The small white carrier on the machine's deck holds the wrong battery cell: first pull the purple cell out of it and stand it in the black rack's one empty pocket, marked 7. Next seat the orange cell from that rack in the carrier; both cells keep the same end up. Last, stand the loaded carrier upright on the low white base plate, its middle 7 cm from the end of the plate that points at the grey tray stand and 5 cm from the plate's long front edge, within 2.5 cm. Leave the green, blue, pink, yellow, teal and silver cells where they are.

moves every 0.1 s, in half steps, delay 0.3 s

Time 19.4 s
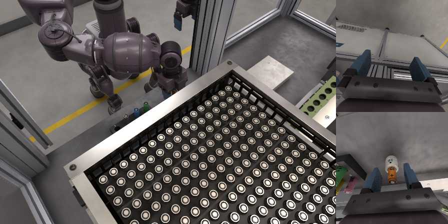C556 R508676387512598485577500564054e416624398 L523663478500600500576500565094e575635545

R502510499481500484500
R502506499487500489500
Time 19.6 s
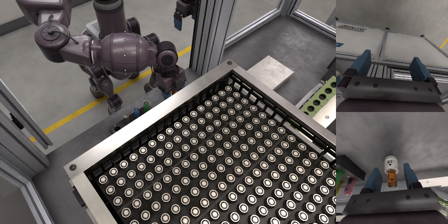C556 R509679386523594473577500564054e411626398 L523663478500600500576500565094e575635545

hold
hold
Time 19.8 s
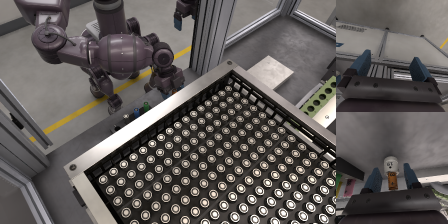C556 R509680386528590466577500564054e410627398 L523663478500600500576500565094e575635545

R500500500499500498500
R500500500499500498460
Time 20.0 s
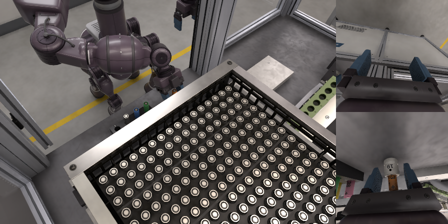C556 R510680386532586461577500564054e408628398 L523663478500600500576500565094e575635545

R500502500500500500460
R502500499500500500460
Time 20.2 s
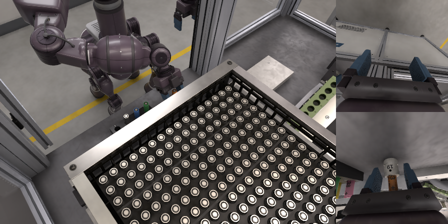C556 R510680386533586461577500564054e408628398 L523663478500600500576500565094e575635544

hold
R500500500500500500460
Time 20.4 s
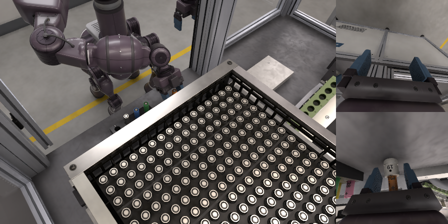C556 R509680386533586461577500564054e408628398 L523663478500600500576500565094e575635545

R500500500501500502467
hold
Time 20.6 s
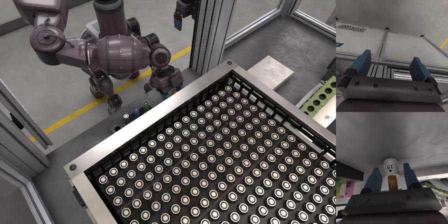C556 R510681386533586461577500564047e408628398 L523663478500600500576500565094e575635545

hold
hold
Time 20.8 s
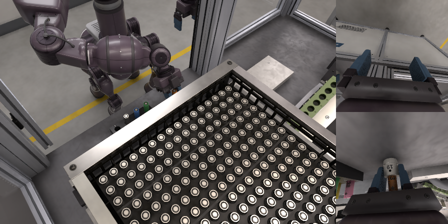C556 R510680386533586461577500564031e408628398 L523663478500600500576500565094e575635545

hold
R500478500
